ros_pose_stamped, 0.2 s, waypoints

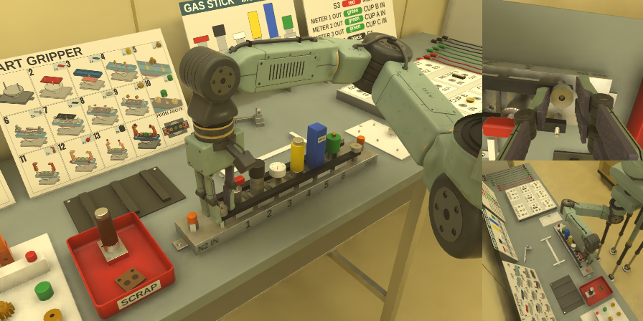R 570 188 76, 0 0 -100, -10 99 0, 28. Base. Camera 96 460 526, 69 -47 -55, -58 -81 -4
pose: {position: {x: 0.5698, y: 0.1883, z: 0.0756}, orientation: {x: -0.052, y: 0.999, z: 0.002, w: 0.001}}
gripper: {position: 0.0281}
base: {forward: 0.0000, left: 0.0000, turn_left: 0.000}

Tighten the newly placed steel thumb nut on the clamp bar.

pose: {position: {x: 0.5698, y: 0.1882, z: 0.0761}, orientation: {x: -0.301, y: 0.954, z: 0.000, w: -0.001}}
base: {forward: 0.0003, left: 0.0003, turn_left: 0.000}
